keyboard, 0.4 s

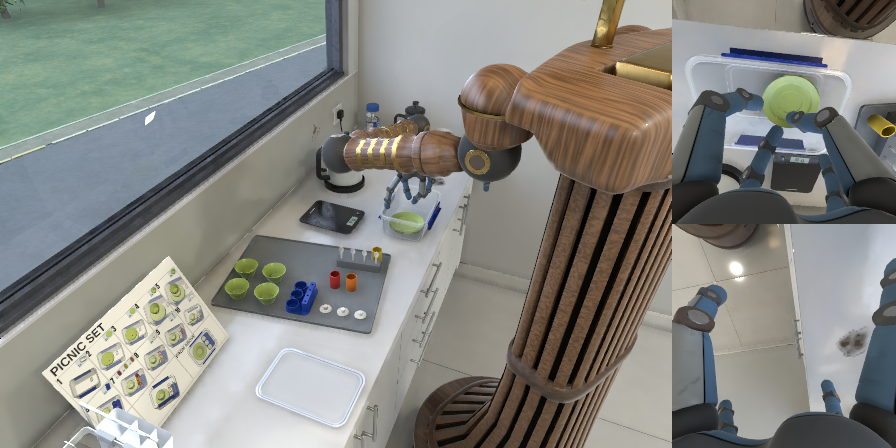R 542 982 1735, -1 100 -2, -18 2 98, 195, tips 0 -110 179, 146 0 158, 0 110 179, -146 0 157. L 262 965 1537, 0 100 2, 44 2 -90, 13, tips 0 17 179, 52 0 179, 0 -15 179, -102 0 179. Base. Camera 1102, -1 57 82, 100 2 0

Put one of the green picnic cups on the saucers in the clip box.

L> a84 r4 s39 q2 x1
